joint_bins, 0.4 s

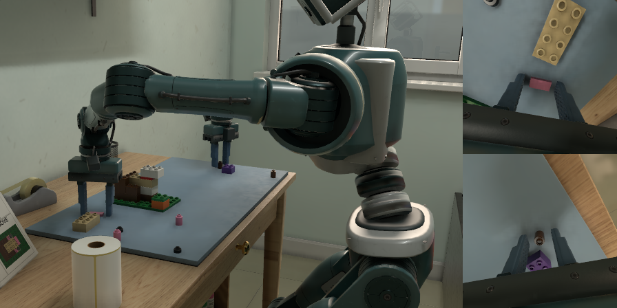R joints 87 69 -100 102 -94 78 -121, 434 -362 32, 0 0 -100, -42 -91 0, 36. L joints 95 27 -114 77 -81 70 -25, 539 159 26, 0 0 -100, 95 30 0, 48. Torso joints 301. Base. Camera -134 1160 449, 32 -92 -23, -94 -34 4

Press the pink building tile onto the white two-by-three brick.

128 128 128 128 128 128 128 83 128 128 128 128 128 128 128 18 128 128 128 128
